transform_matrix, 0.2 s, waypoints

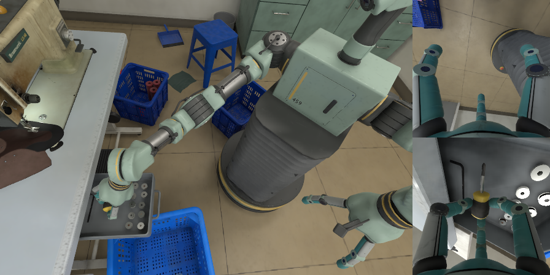R 764 -278 54, 40 -16 -90, -38 87 -32, 35, tips 0 -26 146, 21 12 146, -22 13 146. L 420 223 250, 0 0 -100, 0 -100 0, 142, tips 0 82 147, 71 -41 147, -71 -41 147. Camera 718 2 734, -44 -29 -85, -67 74 10
right matrix: -0.831 -0.382 0.405 0.764 -0.474 0.866 -0.155 -0.278 -0.291 -0.321 -0.901 0.054; gripper: 0.035; thumb: 0.000 -0.026 0.146; index: 0.021 0.012 0.146; middle: -0.022 0.013 0.146
left matrix: 1.000 0.002 -0.002 0.420 0.002 -1.000 0.000 0.223 -0.002 0.000 -1.000 0.250; gripper: 0.142; thumb: 0.000 0.082 0.147; index: 0.071 -0.041 0.147; middle: -0.071 -0.041 0.147

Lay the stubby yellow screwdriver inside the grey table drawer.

right matrix: -0.831 -0.382 0.405 0.764 -0.475 0.866 -0.155 -0.279 -0.291 -0.321 -0.901 0.049; gripper: 0.020; thumb: 0.000 -0.016 0.143; index: 0.010 0.004 0.141; middle: -0.013 0.006 0.142
left matrix: 1.000 0.001 -0.001 0.420 0.001 -1.000 0.000 0.222 -0.001 0.000 -1.000 0.250
